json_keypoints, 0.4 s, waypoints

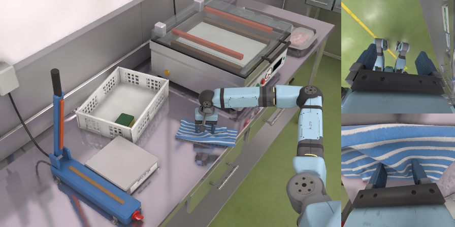R 264 -805 864, 0 0 -100, 98 -19 0, 61. L 575 -13 1031, 0 0 -100, 0 -100 0, 94. Camera 609 420 2071, -11 -74 -66, -99 15 1
{"right": {"points": [263.8, -805.1, 984.1, 224.7, -797.9, 863.9, 303.9, -812.8, 864.3]}, "left": {"points": [575.1, -13.1, 1150.7, 575.1, -70.2, 1030.7, 575.1, 43.8, 1030.6]}}

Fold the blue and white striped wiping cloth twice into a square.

{"right": {"points": [267.8, -807.4, 980.1, 225.2, -798.8, 859.9, 311.2, -815.0, 860.2]}, "left": {"points": [575.2, -14.3, 1150.3, 575.2, -71.2, 1030.3, 575.2, 42.8, 1030.3]}}
